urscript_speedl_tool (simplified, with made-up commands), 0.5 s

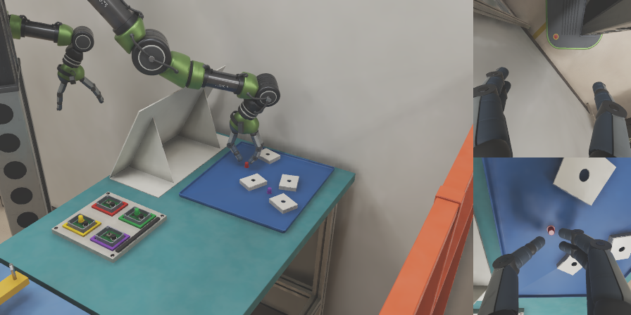R 34 792 1358, 6 100 -6, 96 -7 -28, 21, tips 0 -20 146, 12 18 147, -12 18 146. L -560 750 1673, 12 99 3, -96 12 -25, 126, tips 0 75 145, 12 -74 147, -12 -74 147. Base. Camera 1695, 0 50 86, 100 -1 0

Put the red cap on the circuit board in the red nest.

right: speedl(in_tool([0.000, -0.002, 0.040, 0.00, 0.00, 0.00]), a=5)
right: rq_move(214)
right: set_thumb([0.000, 0.000, 0.000])
right: set_index([0.000, 0.000, 0.000])
right: set_middle([0.000, 0.000, 0.000])
left: speedl(in_tool([0.000, 0.000, 0.000, 0.00, 0.00, 0.00]), a=5)
left: rq_move(0)
left: set_thumb([0.000, 0.000, 0.000])
left: set_index([0.000, 0.000, 0.000])
left: set_middle([0.000, 0.000, 0.000])
set_base([0.000, 0.000, 0.000])
